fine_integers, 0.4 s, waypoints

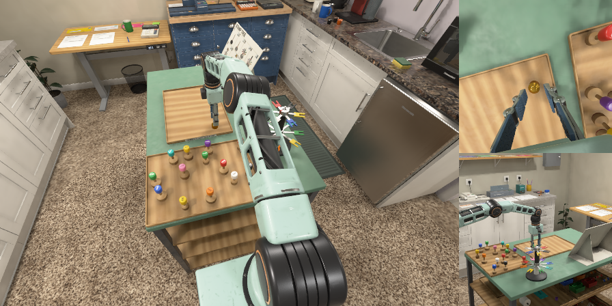R 738 -10 69, 5 0 -100, -100 1 -5, 44. Base. Head -15 50. Camera -6 115 703, 62 -17 -77, -26 -97 0
73756,-1004,6919,-21830,22092,-509,4379,0,0,0,-2614,8720

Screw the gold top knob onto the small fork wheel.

74259,-1154,2886,-21804,22058,-616,4380,-1,18,0,-2601,8712
